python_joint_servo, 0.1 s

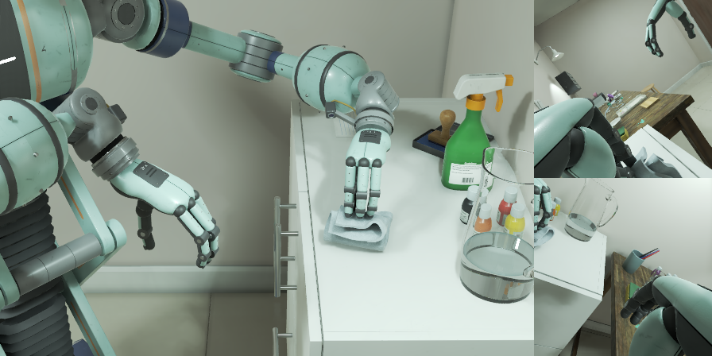R joints 89 24 -90 126 -133 81 -100, 452 40 139, 8 4 -100, 90 42 9, 76, tips 15 2 124, 21 92 126, 4 92 125, -12 93 121. L joints 7 62 -3 96 117 -59 -63, 505 359 73, 25 -39 -89, -48 74 -46, 0, tips 14 -35 125, 22 -50 126, 4 -50 125, -13 -47 122. Torso joints 341. Camera 1137 -483 765, -60 61 -52, 71 70 0
right.servo_j([1.555, 0.420, -1.564, 2.192, -2.318, 1.417, -1.752])
right.gripper.move(0.076)
right.move_thumb(0.015, 0.002, 0.124)
right.move_index(0.021, 0.092, 0.126)
right.move_middle(0.004, 0.092, 0.125)
right.move_ring(-0.012, 0.093, 0.121)
left.servo_j([0.129, 1.084, -0.047, 1.684, 2.045, -1.027, -1.100])
left.gripper.move(0.000)
left.move_thumb(0.014, -0.035, 0.125)
left.move_index(0.022, -0.050, 0.126)
left.move_middle(0.004, -0.050, 0.125)
left.move_ring(-0.013, -0.047, 0.122)
torso.move(0.341)

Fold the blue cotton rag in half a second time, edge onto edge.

left.servo_j([0.011, 1.007, 0.084, 1.613, 2.166, -1.077, -1.270])
left.move_thumb(0.016, -0.054, 0.119)
left.move_index(0.020, -0.040, 0.122)
left.move_middle(0.004, -0.047, 0.123)
